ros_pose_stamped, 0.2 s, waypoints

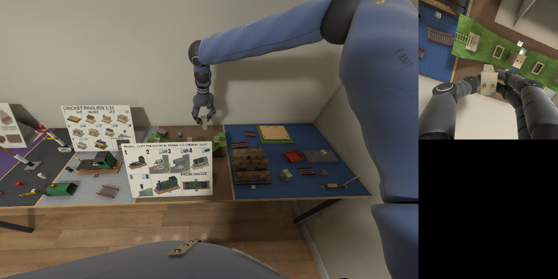R 759 174 225, 2 1 -100, -51 86 0, 18, tips 0 -20 176, 15 20 178, -15 20 178. Base. Camera 135 14 750, 66 14 -74, 20 -98 0
pose: {position: {x: 0.7595, y: 0.1744, z: 0.2250}, orientation: {x: -0.266, y: 0.964, z: 0.004, w: 0.010}}
gripper: {position: 0.0182}
thumb: {thumb_x: 0.0000, thumb_y: -0.0204, thumb_z: 0.1760}
index: {index_x: 0.0152, index_y: 0.0204, index_z: 0.1775}
middle: {middle_x: -0.0152, middle_y: 0.0202, middle_z: 0.1778}
base: {forward: 0.0000, left: 0.0000, turn_left: 0.000}

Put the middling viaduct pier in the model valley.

pose: {position: {x: 0.7245, y: 0.1801, z: 0.1956}, orientation: {x: -0.202, y: 0.979, z: 0.004, w: 0.005}}
gripper: {position: 0.0034}
thumb: {thumb_x: 0.0000, thumb_y: -0.0024, thumb_z: 0.1689}
index: {index_x: 0.0152, index_y: 0.0063, index_z: 0.1727}
middle: {middle_x: -0.0152, middle_y: 0.0042, middle_z: 0.1719}
